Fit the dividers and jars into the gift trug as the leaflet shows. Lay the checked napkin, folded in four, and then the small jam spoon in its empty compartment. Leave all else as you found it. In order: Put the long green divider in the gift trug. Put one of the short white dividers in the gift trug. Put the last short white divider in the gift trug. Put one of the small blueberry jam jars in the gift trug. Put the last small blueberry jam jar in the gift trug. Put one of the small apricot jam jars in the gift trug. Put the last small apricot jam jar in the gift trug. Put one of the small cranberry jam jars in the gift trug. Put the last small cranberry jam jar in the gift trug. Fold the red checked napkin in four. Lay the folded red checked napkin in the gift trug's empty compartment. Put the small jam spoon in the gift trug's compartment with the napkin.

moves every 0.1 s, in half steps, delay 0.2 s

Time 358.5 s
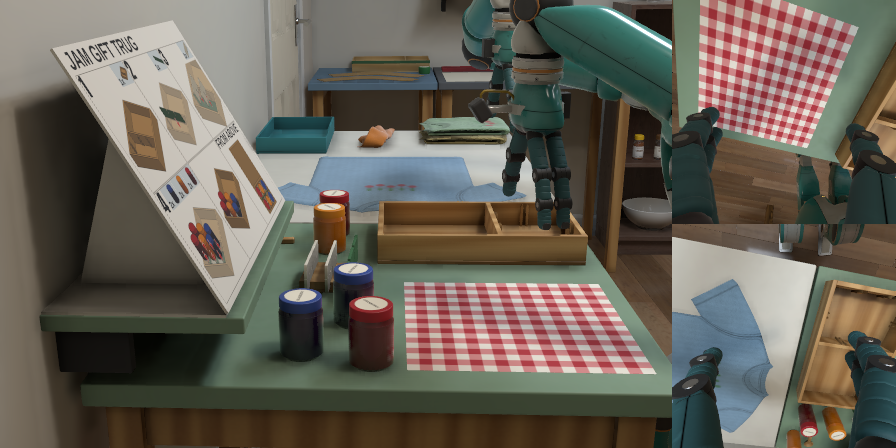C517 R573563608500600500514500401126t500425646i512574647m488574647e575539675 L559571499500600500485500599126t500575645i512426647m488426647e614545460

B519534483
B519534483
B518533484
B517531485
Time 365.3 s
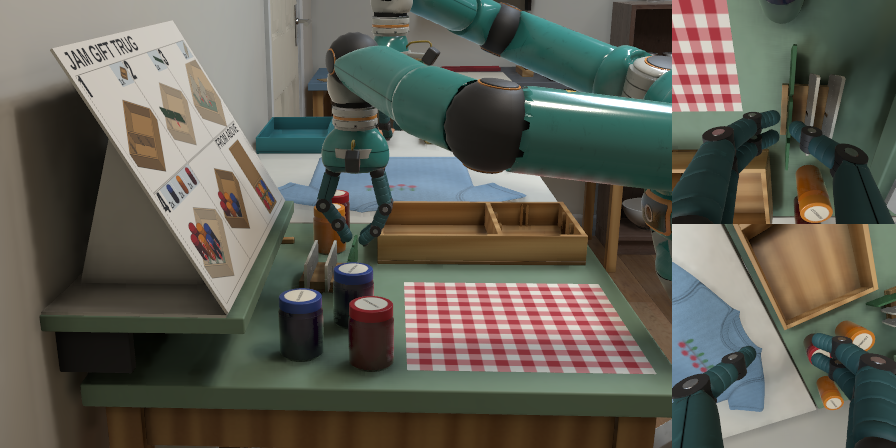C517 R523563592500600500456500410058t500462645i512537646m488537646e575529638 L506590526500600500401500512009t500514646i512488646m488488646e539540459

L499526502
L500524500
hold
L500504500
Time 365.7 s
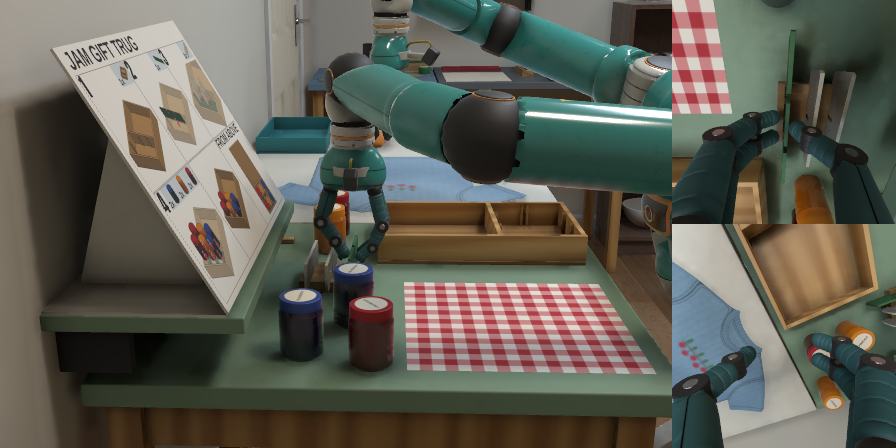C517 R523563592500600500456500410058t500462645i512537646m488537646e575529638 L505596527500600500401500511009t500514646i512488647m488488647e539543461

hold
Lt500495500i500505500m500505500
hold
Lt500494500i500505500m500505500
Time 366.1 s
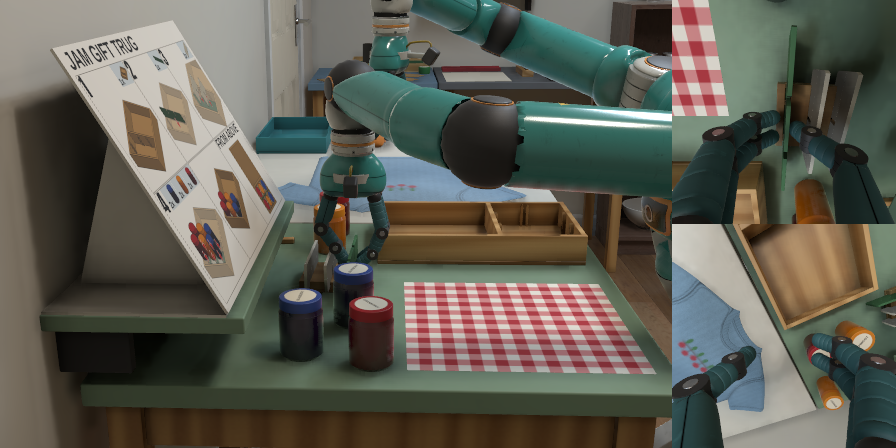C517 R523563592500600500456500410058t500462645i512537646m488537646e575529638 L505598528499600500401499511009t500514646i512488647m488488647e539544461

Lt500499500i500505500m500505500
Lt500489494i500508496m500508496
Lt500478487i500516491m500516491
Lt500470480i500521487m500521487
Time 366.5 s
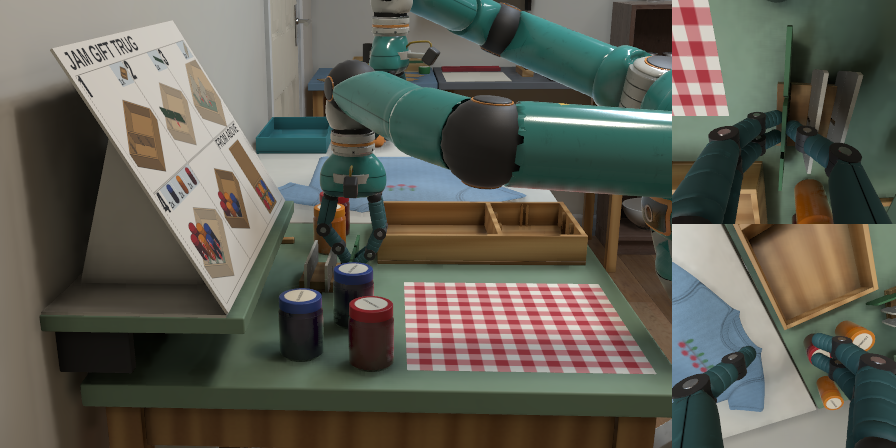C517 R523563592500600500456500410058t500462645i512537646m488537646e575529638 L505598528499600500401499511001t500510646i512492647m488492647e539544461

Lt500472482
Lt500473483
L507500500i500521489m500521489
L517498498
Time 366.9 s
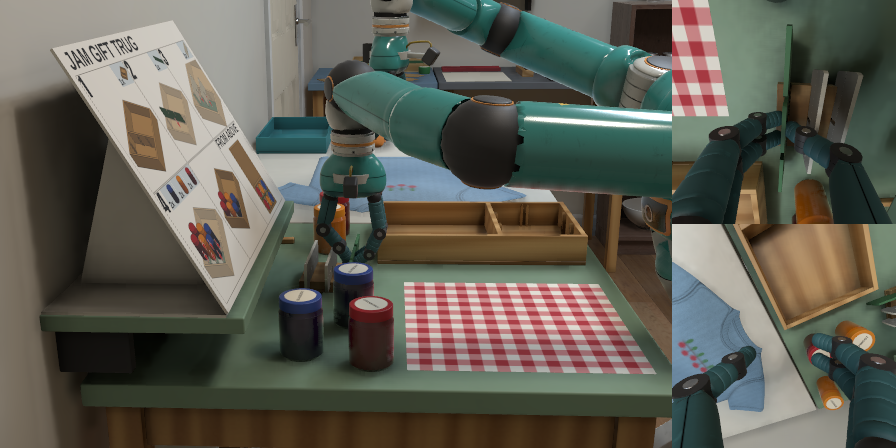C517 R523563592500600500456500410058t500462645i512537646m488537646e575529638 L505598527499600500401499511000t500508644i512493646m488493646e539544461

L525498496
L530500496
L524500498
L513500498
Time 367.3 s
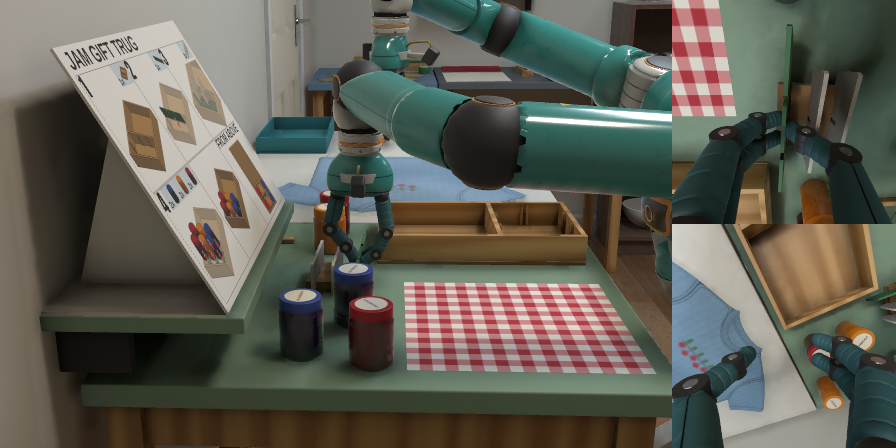C517 R523563592500600500456500410058t500462645i512537646m488537646e575529638 L509598527499600500401499511000t500508644i512493646m488493646e539544458

hold
hold
hold
L500486500
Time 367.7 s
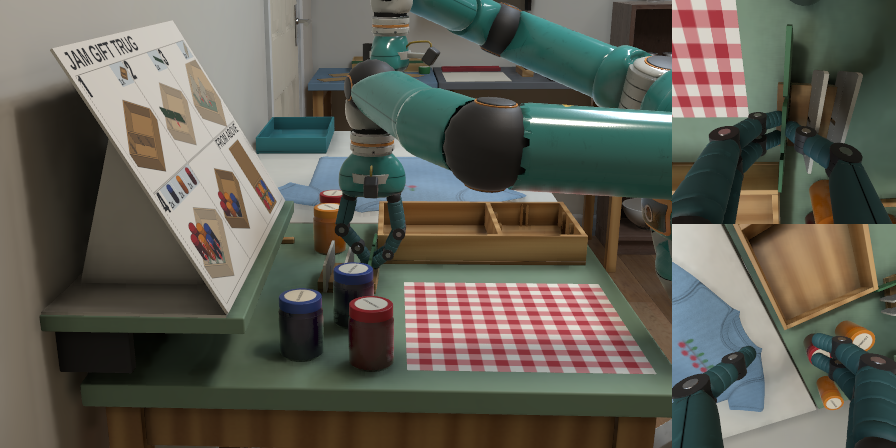C517 R523563592500600500456500410058t500462645i512537646m488537646e575529638 L512598527499600500401499511000t500508644i512493646m488493646e539544457

L500472500
L499464502
L503460502499500497500
L516450509
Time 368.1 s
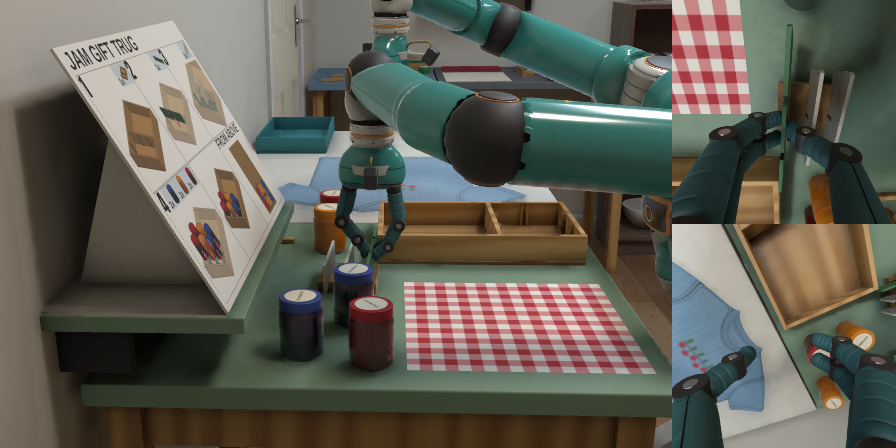C517 R523563592500600500456500410058t500462645i512537646m488537646e575529638 L512594527500600500401500511000t500508644i512493646m488493646e539542457

L533444519499498497500
L561456535499498497500
L584476546499498497500
L596492553500498496500
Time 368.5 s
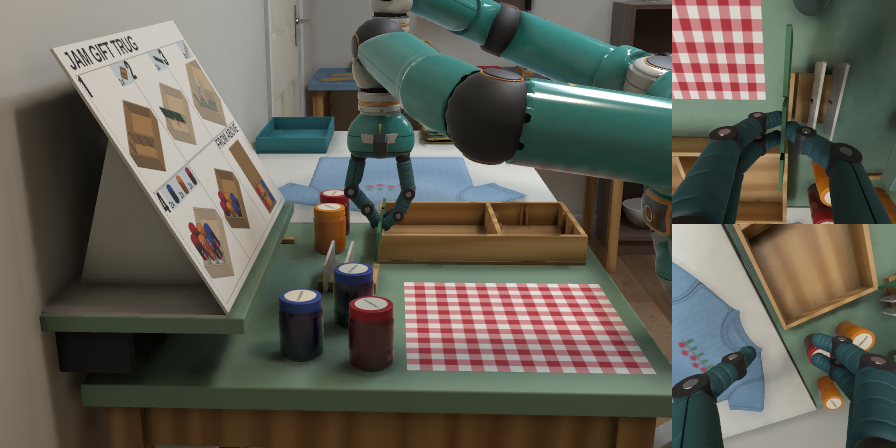C517 R523563592500600500456500410058t500462645i512537646m488537646e575529638 L517583530501600500401501510000t500508644i512493646m488493646e540537459

L598498554500498496500
L596500553500498496500
L598500554500498496500
L598502554499498495500
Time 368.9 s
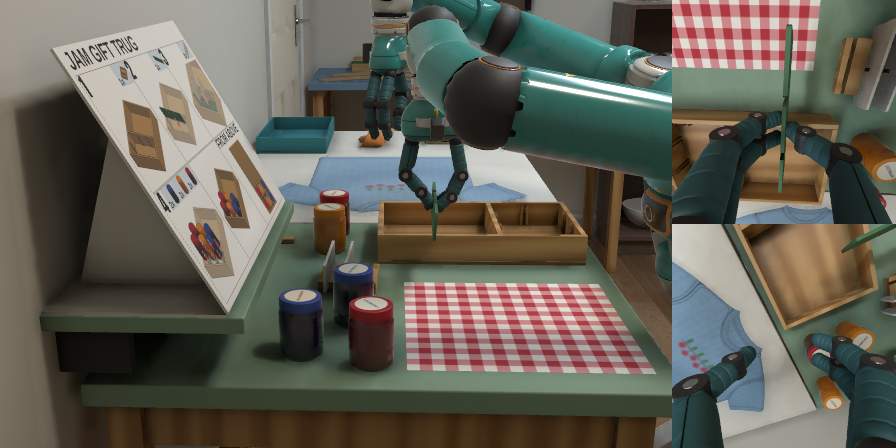C517 R523563592500600500456500410058t500462645i512537646m488537646e575529638 L538581541504600500400504509000t500508644i512493646m488493646e540535466

L598502554
L598502554500498496500e515488562
L596504553500498496500
L589512549500498496500
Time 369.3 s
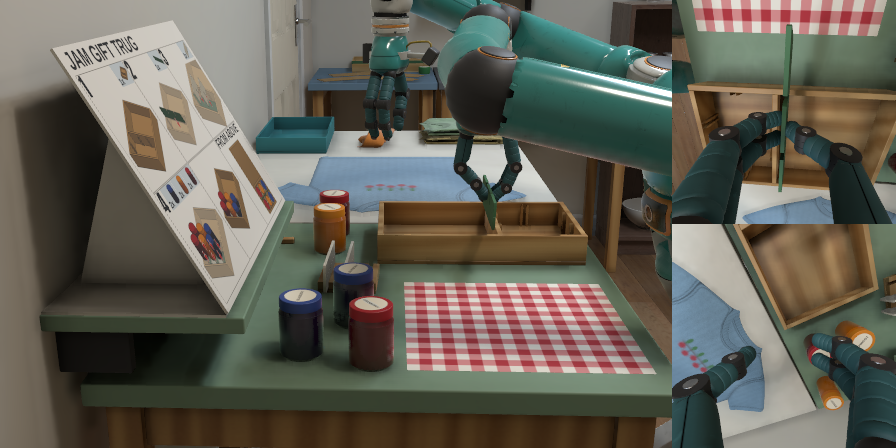C517 R523563592500600500456500410058t500462645i512537646m488537646e575529638 L559582553506600499400506508000t500508644i512493646m488493646e542534479

L577516542
L557516533
L538512522501500498500
L521506512
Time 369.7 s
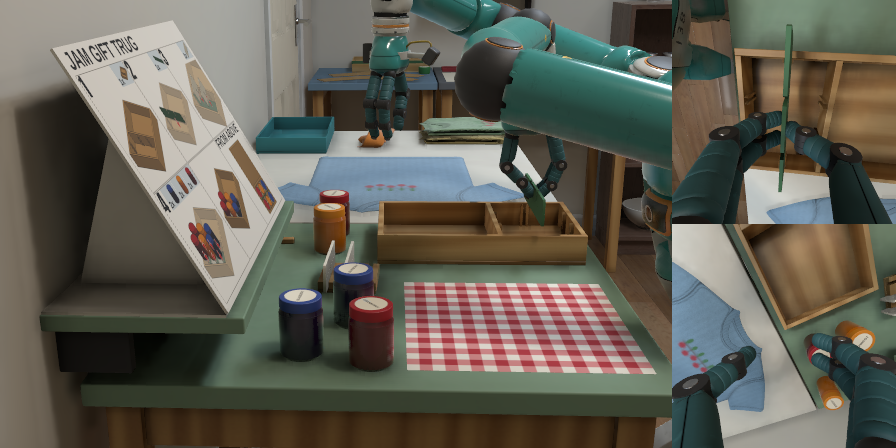C517 R523563592500600500456500410058t500462645i512537646m488537646e575529638 L577584563508600499401508506000t500508644i512493646m488493646e546532492

L507500504501500498500
hold
L498500499
hold
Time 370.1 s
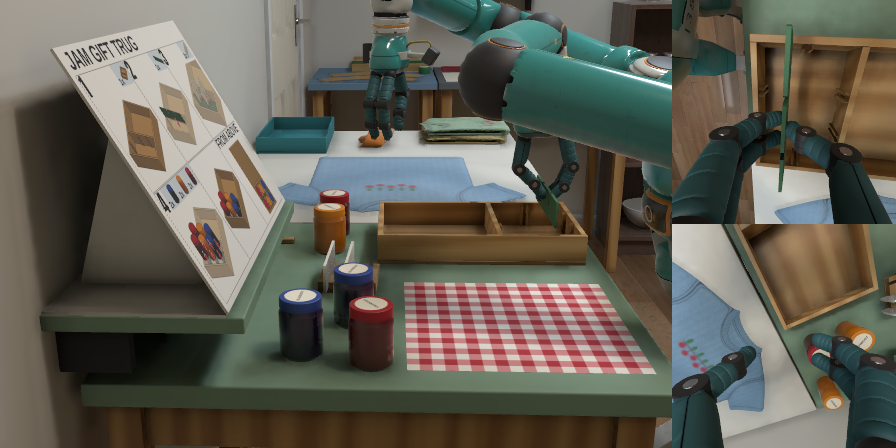C517 R523563592500600500456500410058t500462645i512537646m488537646e575529638 L581585565509600499401509506000t500508644i512493646m488493646e548533496

hold
B503500500
B509499500
B513499500
B509499500
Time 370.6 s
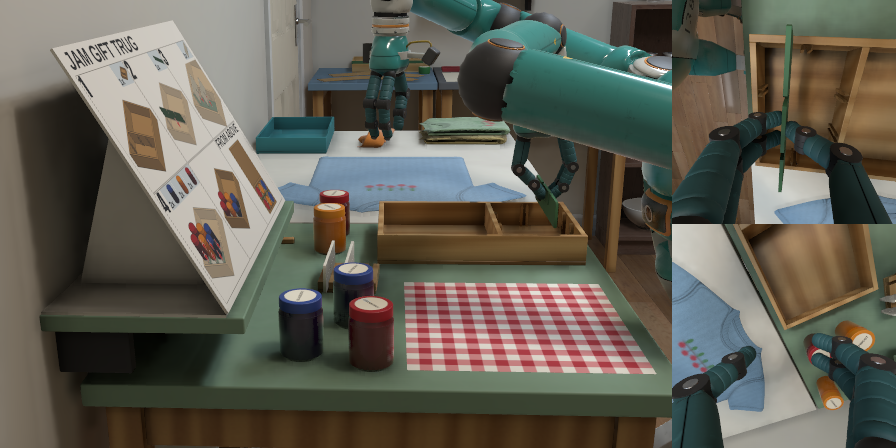C517 R523563592500600500456500410058t500462645i512537646m488537646e575529638 L581585565509600499401509506000t500508644i512493646m488493646e547533496

hold
hold
hold
hold
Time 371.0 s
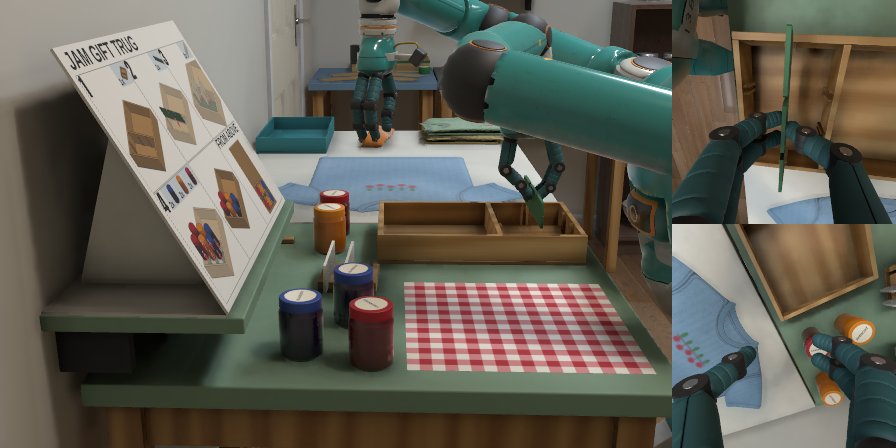C517 R519563592500600500456500410058t500462645i512537646m488537646e571529638 L577585566510600499401510506000t500508644i512493646m488493646e544533497

hold
hold
hold
L499500502t500474484i500522488m500522488
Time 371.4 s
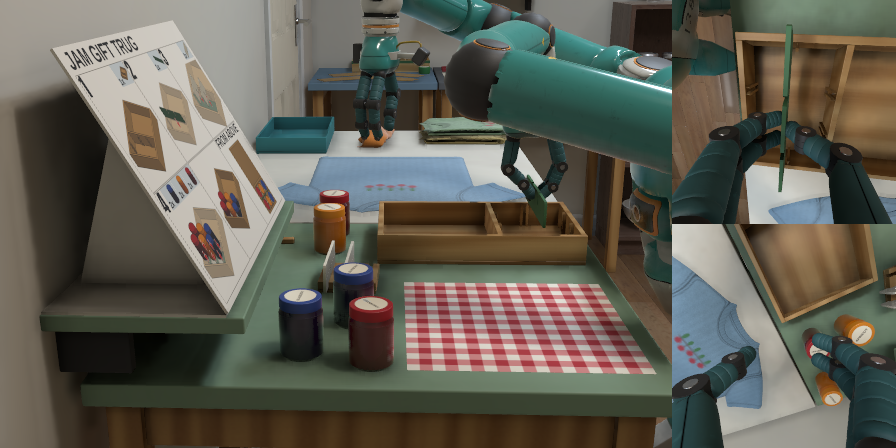C517 R519563592500600500456500410058t500462645i512537646m488537646e571529638 L577585566509600499401509506000t500508644i512493646m488493646e544533497

L497504505
L498506508
L499508506
L499510502
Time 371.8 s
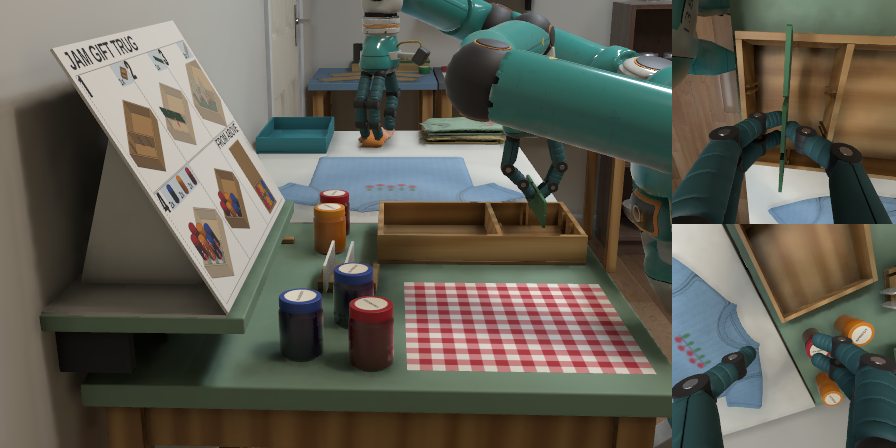C517 R519563592500600500456500410058t500462645i512537646m488537646e571529638 L577585566509600499401509506000t500508644i512493646m488493646e544533497

L500510500
L500510500
L500510500
L500512500
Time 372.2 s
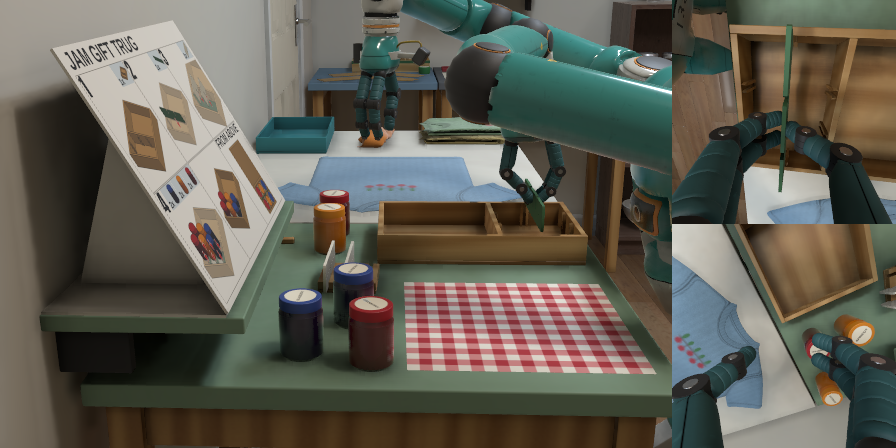C517 R519563592500600500456500410058t500462645i512537646m488537646e571529638 L577587567509600499401509506000t500508644i512493646m488493646e544534498

L500512500
L500510500
L500510500
L500510500
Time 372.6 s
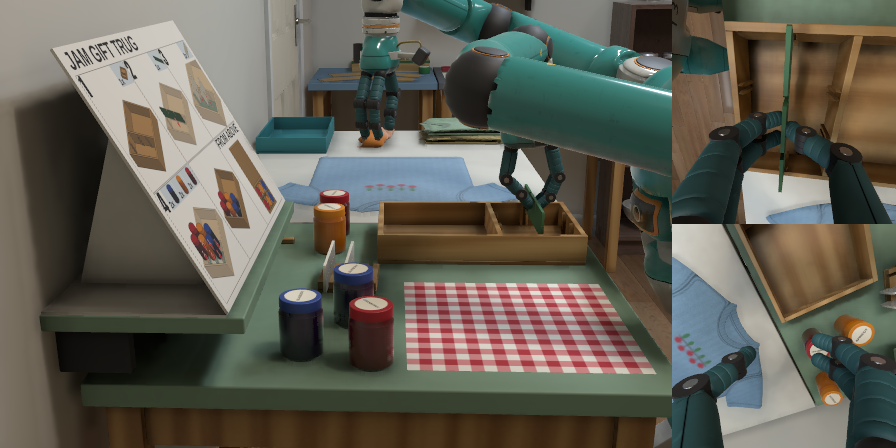C517 R519563592500600500456500410058t500462645i512537646m488537646e571529638 L577590567509600499401509506000t500508644i512493646m488493646e544535498

L500510500
L500510500
L500512500
L500512500
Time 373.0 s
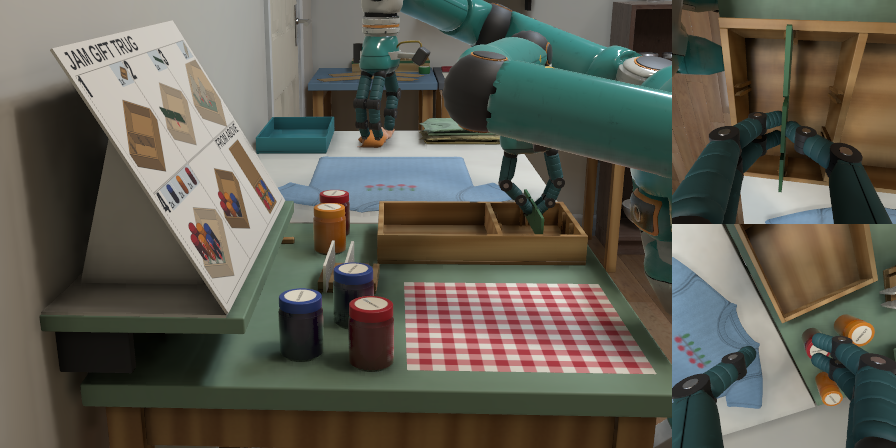C517 R519563592500600500456500410058t500462645i512537646m488537646e571529638 L577592567509600499401509506000t500508644i512493646m488493646e544537498

L500510500
L500510500
L502510501
L502510501
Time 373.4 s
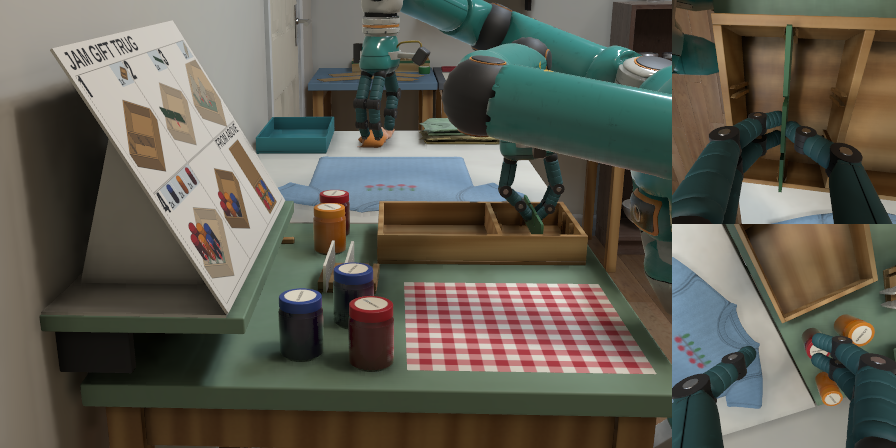C517 R519563592500600500456500410058t500462645i512537646m488537646e571529638 L577594567509600499401509506000t500508644i512493646m488493646e543538498

L500510500
L500510500
L500510500
L500510500
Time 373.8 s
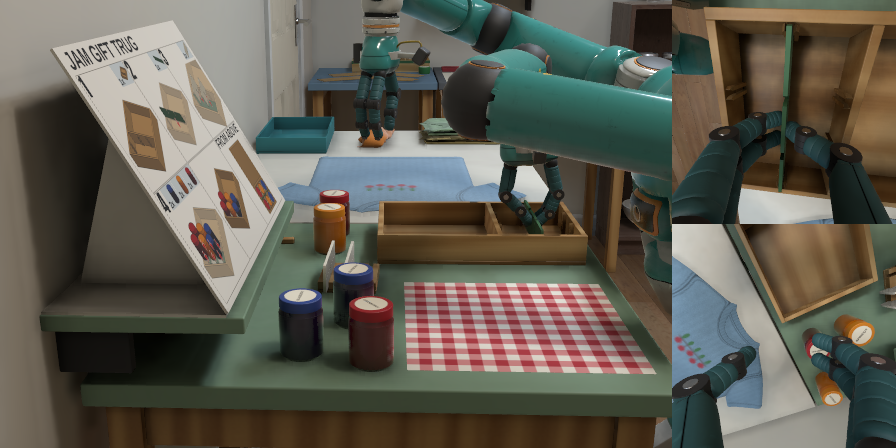C517 R519563592500600500456500410058t500462645i512537646m488537646e571529638 L577597567509600499401509506000t500508644i512493646m488493646e543540498

L500508500
hold
L500500500
hold
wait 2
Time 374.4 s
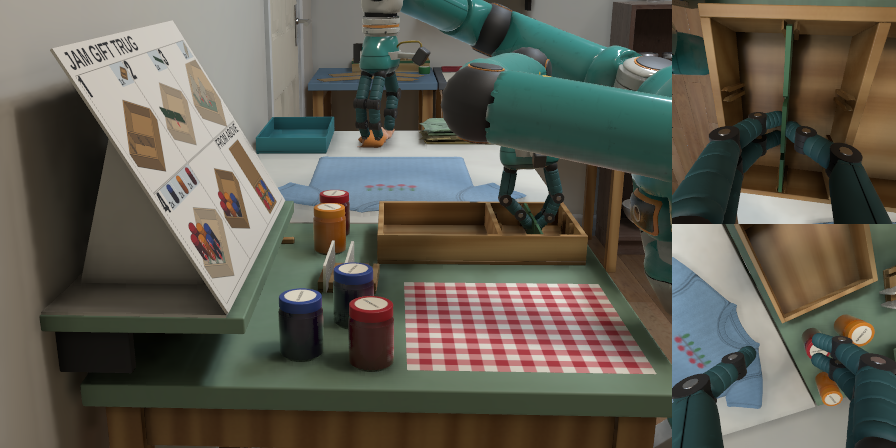C517 R519563592500600500456500410058t500462645i512537646m488537646e571529638 L577598567509600499401509506000t500508644i512493646m488493646e543540498

hold
hold
Lt500484492i500514494m500514494
Lt500497499i500503499m500503499
Lt500501500i500499500m500499500
Lt500502500i500498500m500498500
Lt500503500i500497500m500497500
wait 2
Lt500501500i500498500m500498500
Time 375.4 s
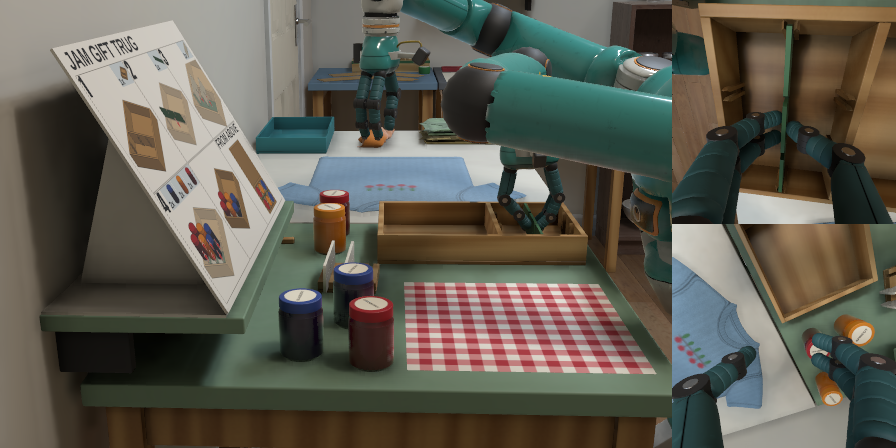C517 R519563592500600500456500410058t500462645i512537646m488537646e571529638 L577598567509600499401509506003t500511645i512491646m488491646e543540498

Lt500502500i500498500m500498500
Li500498500m500498500
L498494499
L500478500i500499500m500499500
L498466499
L494460494
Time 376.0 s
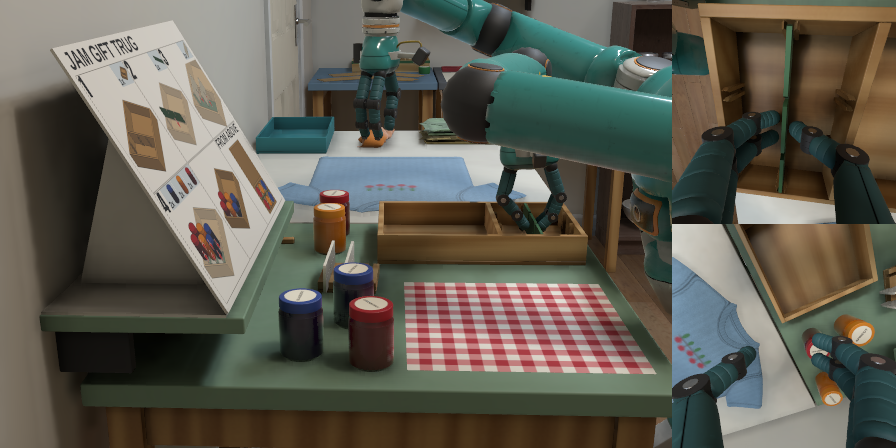C517 R519563592500600500456500410058t500462645i512537646m488537646e571529638 L577597567509600499401509506010t500514645i512487646m488487646e543539498

L480466486t500499500i500501500m500501500
L454480471499502502500t500495498i500504499m500504499
L431492456501502503500t500499500i500501500m500501500
L415500447501502503500
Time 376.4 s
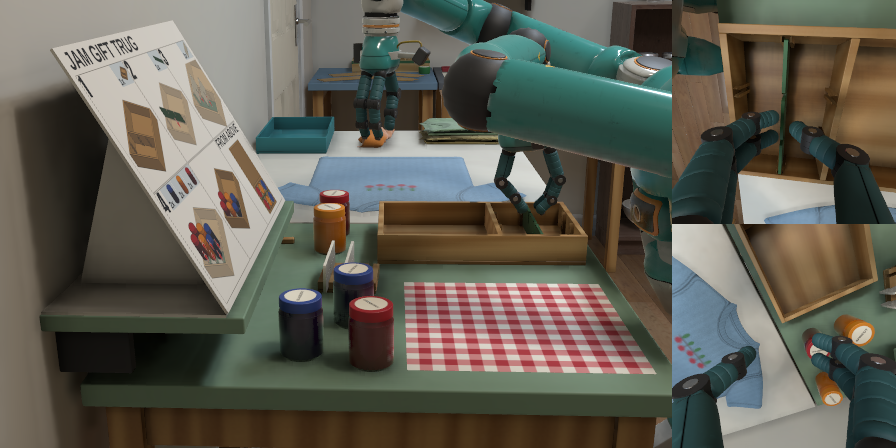C517 R519563592500600500456500410058t500462645i512537646m488537646e571529638 L575590565509600499401509506010t500514645i512487646m488487646e543536496

L408502443500502504500t500502501
L405502441
L403502440500502504500
L405502441
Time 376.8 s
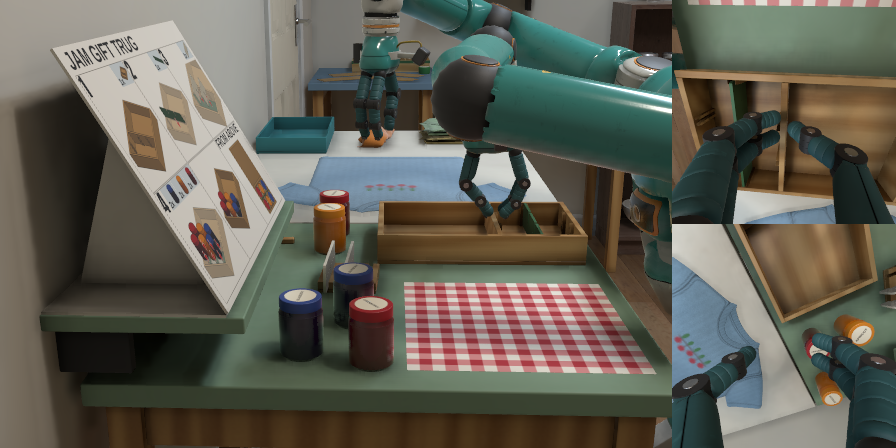C517 R519563592500600500456500410058t500462645i512537646m488537646e572529638 L555589553506600500401506508007t500513645i512488646m488488646e537537478

L406502439500502504500m500499500
L405502441
L405502441500502504500
L405502441
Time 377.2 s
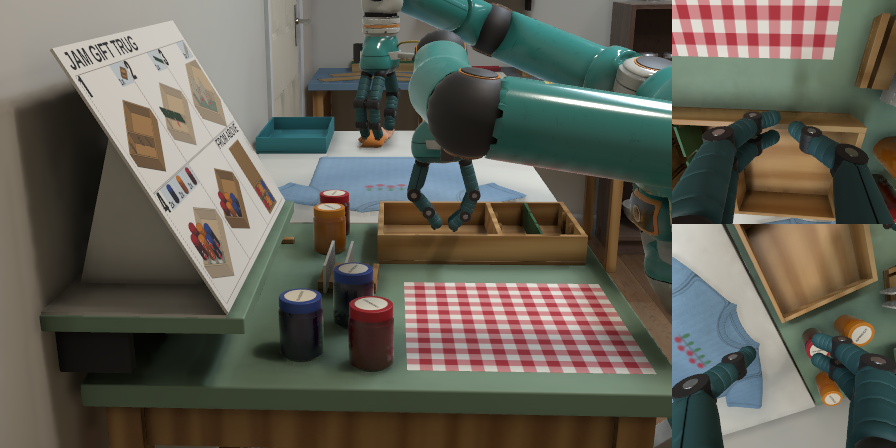C517 R519563592500600500456500410058t500462645i512537646m488537646e572529638 L534590540504600500401504510008t500513645i512488646m488488646e536539464

L408502443500502504500
L415502447
L427502454500502504500
L447502467
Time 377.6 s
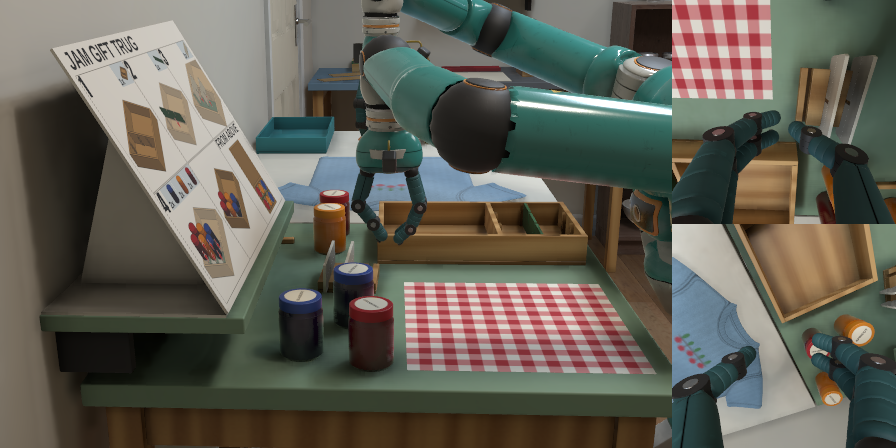C517 R519563592500600500456500410058t500462645i512537646m488537646e572529638 L516590529502600500401502511008t500513645i512488646m488488646e536539457

L468502479
L484500491
hold
hold
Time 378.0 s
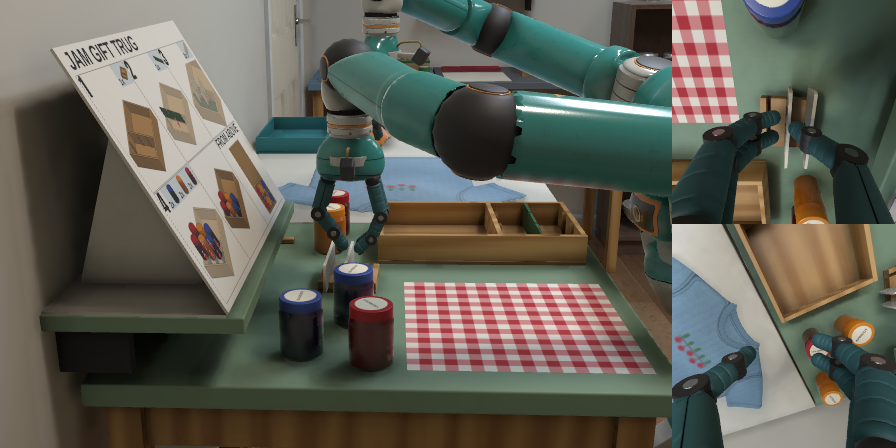C517 R519563592500600500456500410058t500462645i512537646m488537646e571529638 L504591521501600500401501512008t500513645i512488646m488488646e536540454

hold
L502512501
L503522502502500501500
L503526502
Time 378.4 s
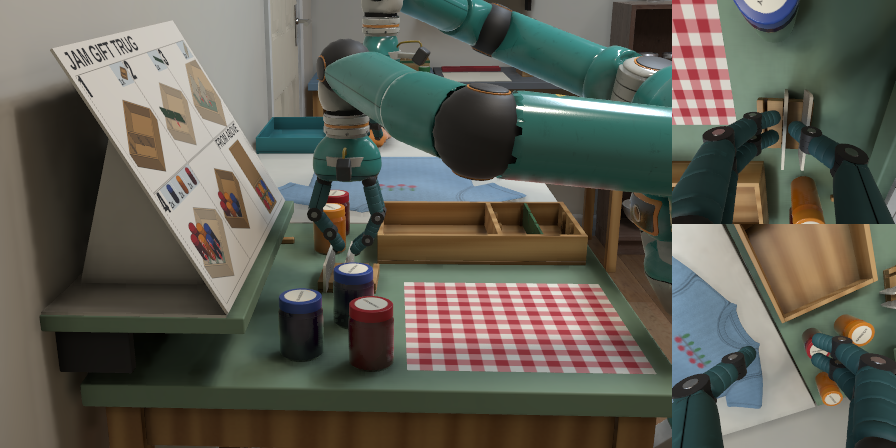C517 R519563592500600500456500410058t500462645i512537646m488537646e571529638 L503591521500600500401500512008t500513645i512488646m488488646e536540454

L503522499
L500520500
L500518500
L500512500
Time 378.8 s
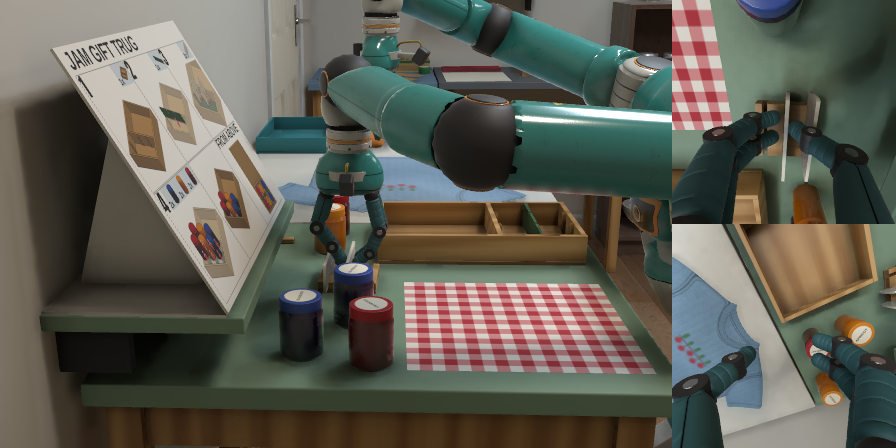C517 R519563592500600500456500410058t500462645i512537646m488537646e571529638 L504596521500600500401500512008t500513645i512488646m488488646e536543453

hold
hold
Lt500496500i500503500m500503500
Li500504500m500504500
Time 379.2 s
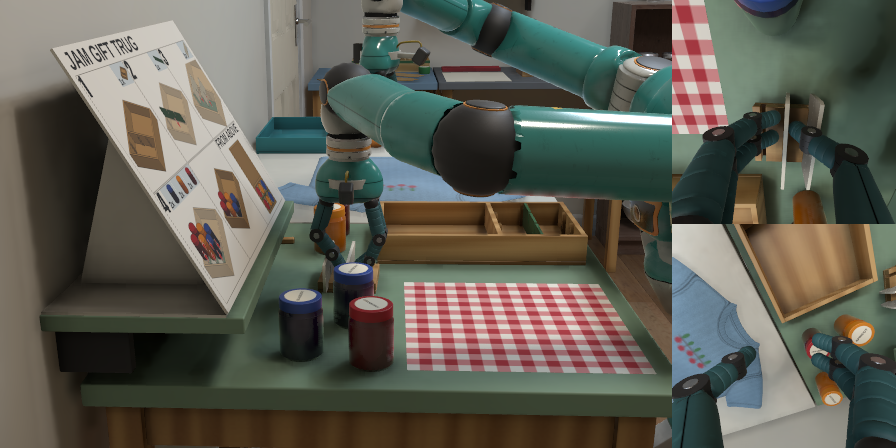C517 R519563592500600500456500410058t500462645i512537646m488537646e571529638 L504598521500600500401500512008t500513645i512488646m488488646e536544453

Lt500496500i500504500m500504500
Lt500495500i500505500m500504500
Lt500501500i500499500m500505500
Lt500495497i500504498m500504498
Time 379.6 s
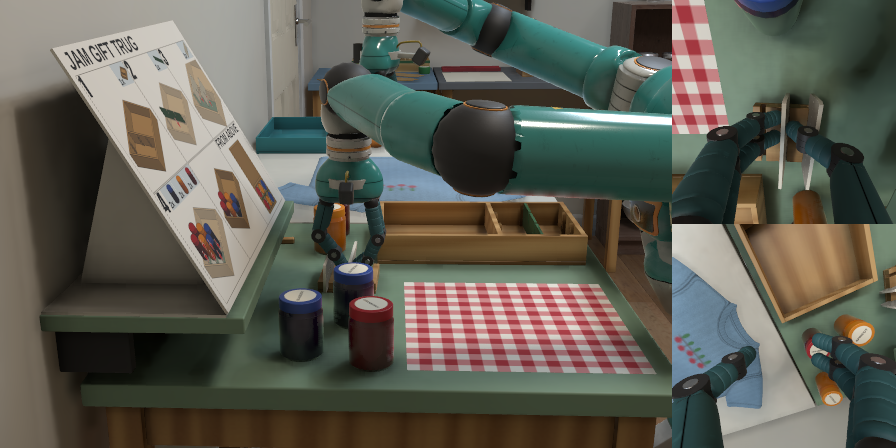C517 R519563592500600500456500410058t500462645i512537646m488537646e571529638 L504598521500600500401500512001t500510646i512491647m488491647e536544453

Lt500484491i500513494m500511494
Lt500473484i500520490m500518490
Lt500472483i500522489m500521489
L500498500
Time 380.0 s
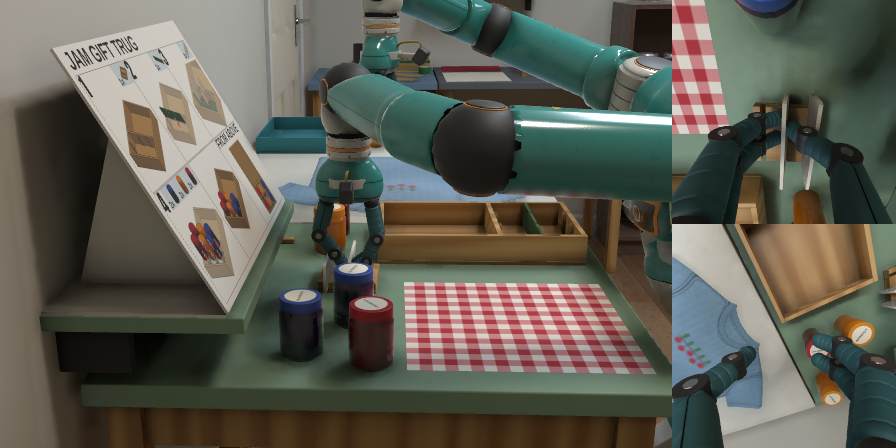C517 R519563592500600500456500410058t500462645i512537646m488537646e571529638 L504598521500600500401500512000t500509645i512493646m488493646e536544453

L500486500
L502470501
L505460503500506500500
L512456507500514500500
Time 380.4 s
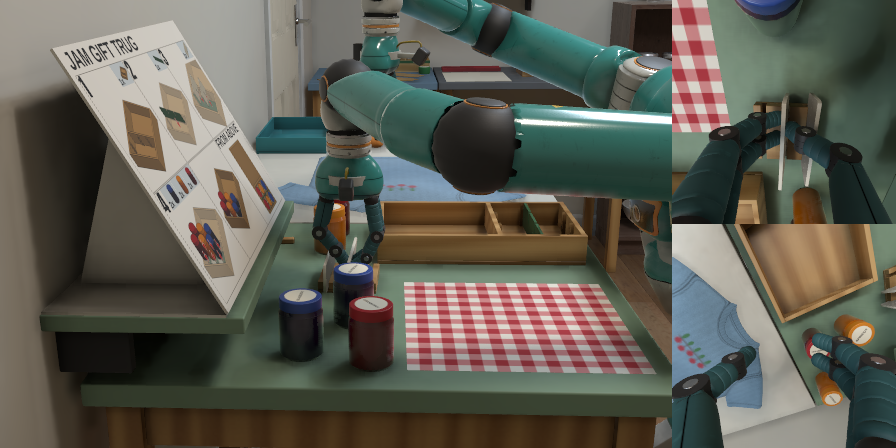C517 R519563592500600500456500410058t500462645i512537646m488537646e571529638 L504596521500600500401500512000t500508644i512493646m488493646e536543453

L531450518498530499500
L551446532499546497500
L574446545498556496500
L588456551498562496500
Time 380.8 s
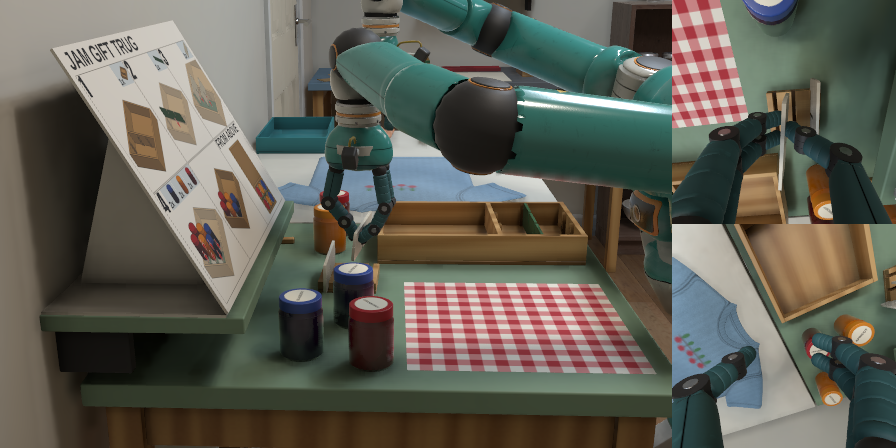C517 R519563592500600500456500410058t500462645i512537646m488537646e571529638 L509586524500600500404500528000t500508644i512493646m488493646e536539454

L600472559498564496500e503476548
L603490561498564496500e507466552
L605500562498564496500e508470558
L605506562495564497500
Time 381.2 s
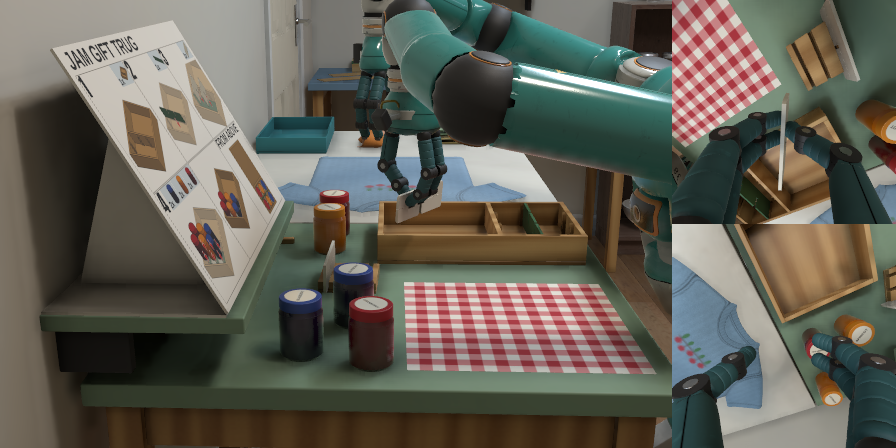C517 R519563592500600500456500410058t500462645i512537646m488537646e571529638 L529578535502600498427503568000t500508644i512493646m488493646e537533462

L605514562495564497500
L605522562497562498500
L599524557497560498500
L587526550497554498500
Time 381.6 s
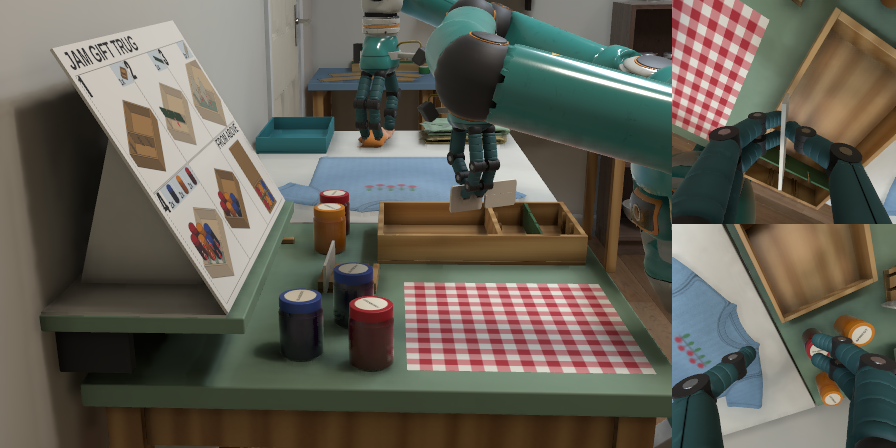C517 R519563592500600500456500410058t500462645i512537646m488537646e571529638 L555580551501600493473507596000t500508644i512493646m488493646e539530482

L568522542498542499500
L546514529500528500500
L523506513501514498500
L507502504
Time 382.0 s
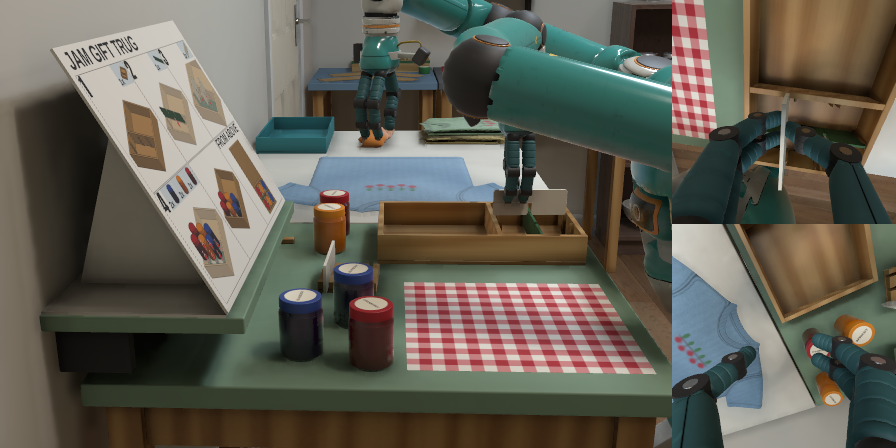C517 R519563592500600500456500410058t500462645i512537646m488537646e571529638 L569584559499600491503509600000t500508644i512493646m488493646e543532493

hold
hold
L501500498500500500500
L500502496498500499500
L500506493497500498500
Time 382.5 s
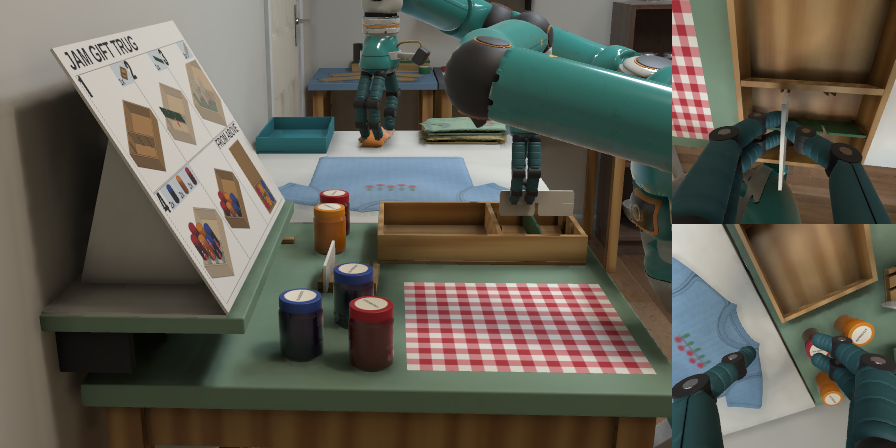C517 R519563592500600500456500410058t500462645i512537646m488537646e572529638 L571585560500600491507509599000t500508644i512493646m488493646e544532496

L500510496
L501510498
L500510500
L500512500
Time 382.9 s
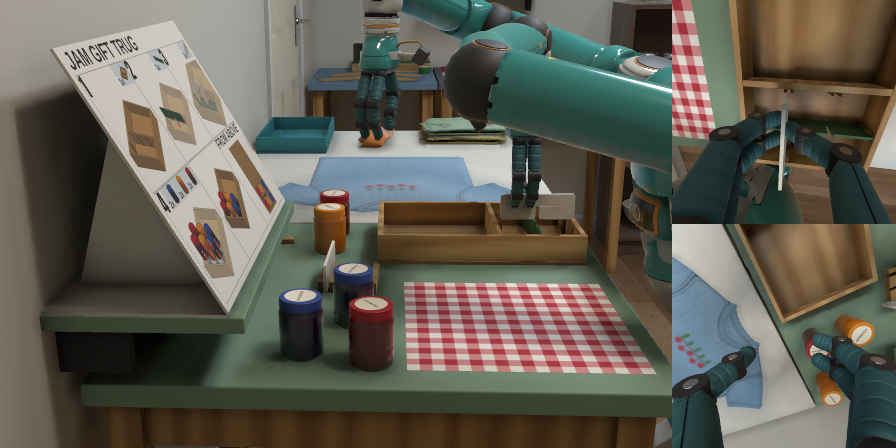C517 R519563592500600500456500410058t500462645i512537646m488537646e572529638 L571587559500599490507510599000t500508644i512493646m488493646e543533496

L500512500
L500512500
L500510500
L500510500
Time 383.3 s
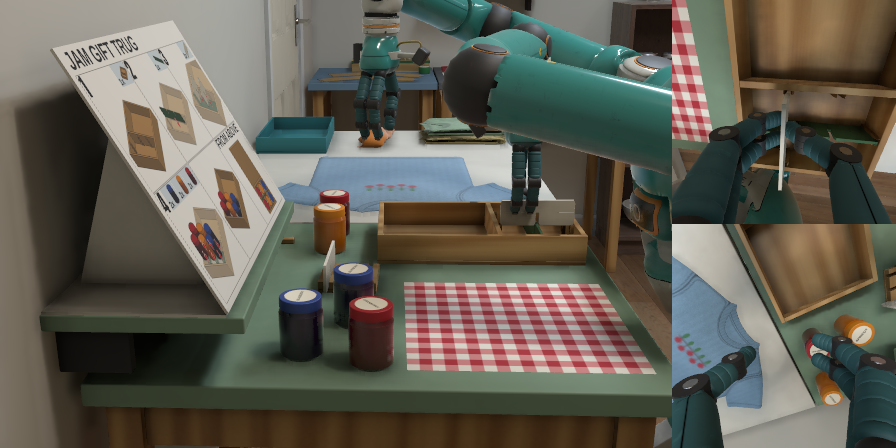C517 R519563592500600500456500410058t500462645i512537646m488537646e572529638 L571589559500599489507510599000t500508644i512493646m488493646e543534496

L502512501
L502514501
L500512500
L501510498
